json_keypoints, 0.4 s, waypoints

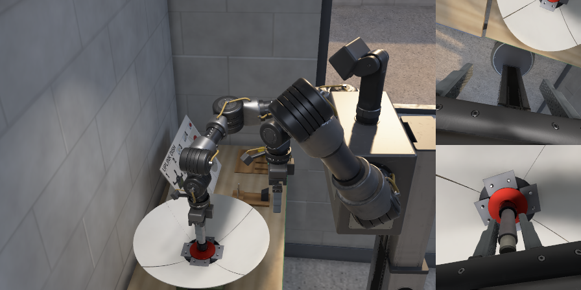R 536 -6 204, 0 0 -100, -14 -99 0, 34. L 300 125 470, 0 0 -100, 0 -100 0, 110. Base. Camera 362 1243 1351, 7 -84 -54, -100 -6 -3
{"right": {"points": [535.9, -5.8, 324.1, 539.6, 21.0, 204.0, 531.8, -32.9, 204.1]}, "left": {"points": [300.1, 125.5, 589.9, 300.1, 60.4, 470.0, 300.1, 190.4, 469.9]}, "base": [0.0, 0.0, 0.000]}

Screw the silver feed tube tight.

{"right": {"points": [534.4, -6.0, 324.0, 532.1, 20.9, 204.0, 536.5, -33.0, 204.0]}, "left": {"points": [299.7, 125.1, 590.1, 299.7, 60.1, 470.1, 299.7, 190.1, 470.1]}, "base": [0.1, 0.0, 0.000]}
